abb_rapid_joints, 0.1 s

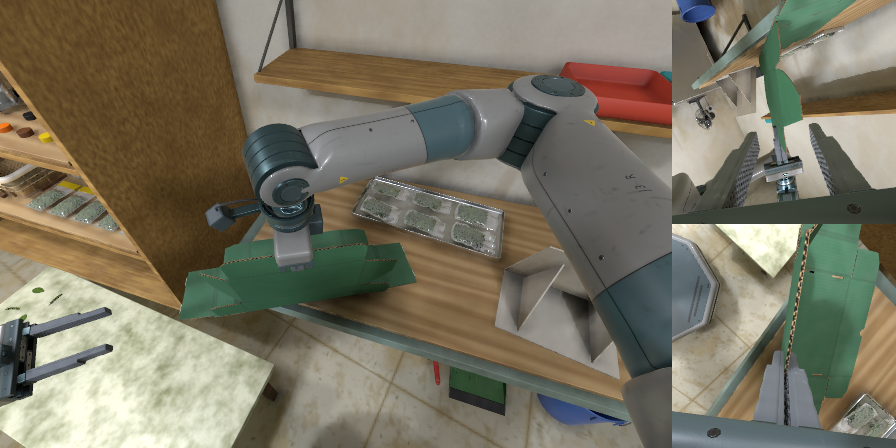R joints 93 8 -89 120 -100 92 12, 462 73 1097, 23 4 -97, 96 17 23, 2. L joints -23 40 31 92 135 -89 77, 377 440 998, 39 -92 0, 90 38 23, 60. Torso joints 812. Base. Head 0 46. Camera 134 3 1539, 69 0 -72, 0 -100 0
T_ROB_R: MoveAbsJ [92.9,7.7,-89.0,120.0,-100.0,92.4,11.8], vmax, fine, tool0;
T_ROB_R: g_MoveTo 2.0;
T_ROB_L: MoveAbsJ [-23.1,40.0,31.3,92.0,135.1,-89.2,76.6], vmax, fine, tool0;
T_ROB_L: g_MoveTo 59.7;
Set_torso [812.3];
Set_base [0.0,0.0,0.0];
Set_head [-0.1,45.9];

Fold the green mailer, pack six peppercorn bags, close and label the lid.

T_ROB_R: MoveAbsJ [92.9,4.9,-88.4,115.8,-98.4,91.2,3.9], vmax, fine, tool0;
T_ROB_R: g_MoveTo 0.0;
Set_base [-0.1,-0.1,0.0];
